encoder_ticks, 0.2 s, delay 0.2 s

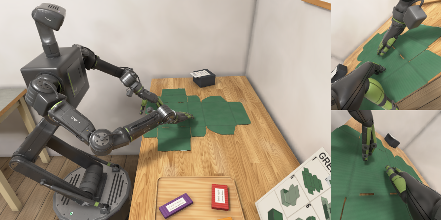R joints 56 26 -57 74 75 -53 -27, 588 -54 789, 8 13 -99, 51 85 15, 29, tips 55 104 74, 27 144 97, 5 152 104, -17 145 97, -40 122 85. L joints 51 21 -63 117 23 -103 67, 448 35 835, 0 1 -100, -100 2 0, 96, tips 15 12 123, 21 -106 124, 4 -106 126, -13 -107 122, -28 -104 102. Torso joints 350. Base. Camera 582 -1027 1543, -5 84 -55, 100 3 -5
2681,2338,1399,2890,2897,1442,1740,29,55,104,74,27,144,97,5,152,104,-17,145,97,-40,122,85,2629,2291,1326,3380,2306,880,2816,96,15,12,123,21,-106,124,4,-106,126,-13,-107,122,-28,-104,102,350,0,0,2048

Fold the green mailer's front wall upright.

2613,2452,1417,3104,2816,1464,1903,30,56,104,74,27,144,97,5,153,103,-17,145,97,-40,123,85,2637,2402,1380,3383,2384,966,2734,96,15,12,123,21,-106,124,4,-107,126,-13,-107,122,-28,-104,102,349,0,0,2048
